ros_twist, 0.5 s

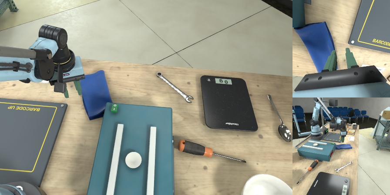R 286 215 953, -5 2 -100, -93 35 5, 30. Camera 199 -207 1481, 40 40 -83, 75 -66 5

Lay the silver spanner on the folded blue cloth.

twist: {linear: {x: 0.164, y: -0.096, z: 0.015}, angular: {x: 0.00, y: -0.05, z: 0.36}}
gripper: {position: 0.030}
